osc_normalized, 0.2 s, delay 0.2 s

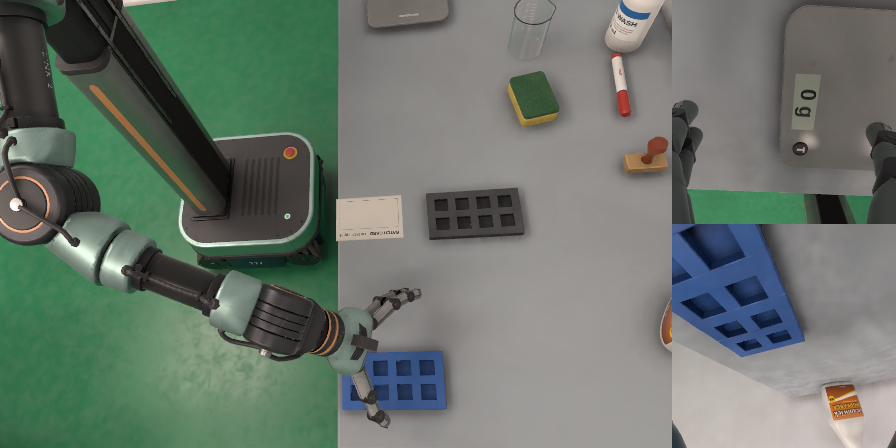R 501 -672 903, 60 -7 -80, 25 96 10, 126, tips 0 -94 132, 12 95 134, -12 95 134. L 544 237 916, 0 0 -100, 0 -100 0, 126, tips 0 75 145, 12 -74 147, -12 -74 147. Camera 522 -800 1682, -14 41 -90, 99 0 -15

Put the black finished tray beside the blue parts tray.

[0.080, 0.153, 0.018, 0.062, 0.059, -0.203, -1.00, 0.000, 0.000, 0.000, 0.000, 0.000, 0.000, 0.000, 0.000, -0.006, 0.003, 0.000, -0.001, 0.000, 0.000, 0.000, -1.00, 0.000, 0.000, 0.000, 0.000, 0.000, 0.000, 0.000, 0.000, 0.000]
